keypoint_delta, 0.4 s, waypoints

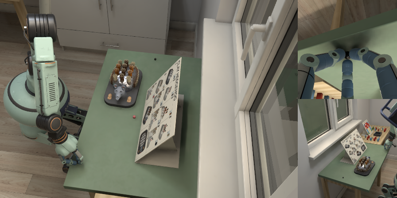R -286 1192 611, 29 95 -16, 83 -16 53, 9, tips 0 -13 146, 11 6 147, -11 7 147. Base. Camera 1210, 2 78 63, 100 -2 0

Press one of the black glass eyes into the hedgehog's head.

R500500500508499505493502495t500505498i492496497m508495497 B500500500
